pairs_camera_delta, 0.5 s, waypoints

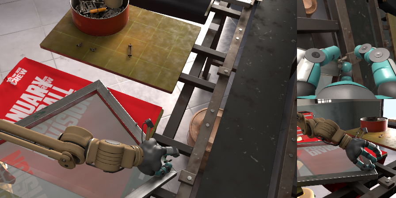R 60 182 1032, 77 13 63, 48 53 -70, 31, tips 0 -24 120, 24 14 120, -23 13 119. Camera 1001, 6 -58 -81

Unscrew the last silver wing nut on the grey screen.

position x=-12 y=+13 z=-6 rotation rx=-0.6 ry=-4.4 rz=-7.1 thumb thumb_x=+0 thumb_y=+0 thumb_z=+0 index index_x=+0 index_y=+0 index_z=+0 middle middle_x=+0 middle_y=+0 middle_z=+1
